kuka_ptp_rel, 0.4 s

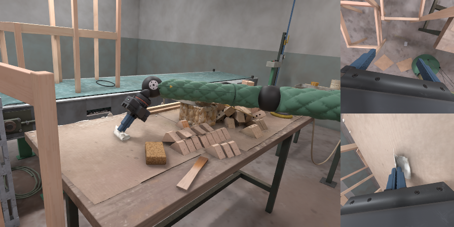R joints 82 9 -82 63 -78 59 -127, 958 223 782, 7 64 -77, -8 -76 -64, 2. L joints -53 87 73 103 93 -110 11, 559 734 951, 0 0 -100, 0 -100 0, 110. Torso joints 449. Camera 261 684 1125, 66 -69 -31, -70 -71 8

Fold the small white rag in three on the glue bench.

R: PTP_REL {A1 -1.02, A2 1.10, A3 0.08, A4 0.91, A5 -0.17, A6 -0.79, A7 -0.67}
R: GRIP(14.0)
L: PTP_REL {A1 -0.04, A2 0.11, A3 -0.06, A4 -0.12, A5 0.00, A6 0.02, A7 0.02}
